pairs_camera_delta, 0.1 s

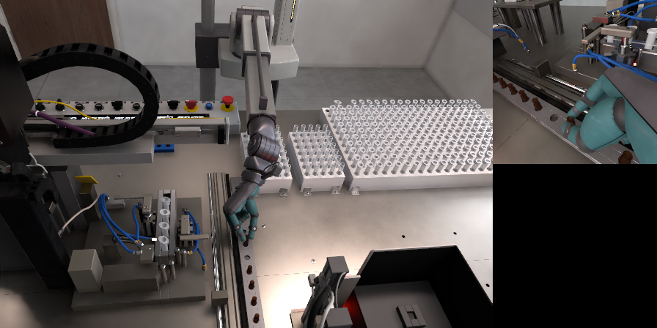R 0 184 929, 25 96 10, -91 27 -32, 0, tips 16 38 122, 17 59 122, 7 33 70, -8 28 64, -17 31 57. Camera 822, 8 -71 -70

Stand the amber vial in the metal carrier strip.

position x=-1 y=+4 z=+3 rotation rx=+0.0 ry=+0.0 rz=-0.1 grip=+1 thumb thumb_x=+2 thumb_y=+13 thumb_z=-5 index index_x=+1 index_y=-11 index_z=-3 middle middle_x=+0 middle_y=+0 middle_z=+0 ring ring_x=+0 ring_y=+0 ring_z=-1 little little_x=+1 little_y=-1 little_z=+1
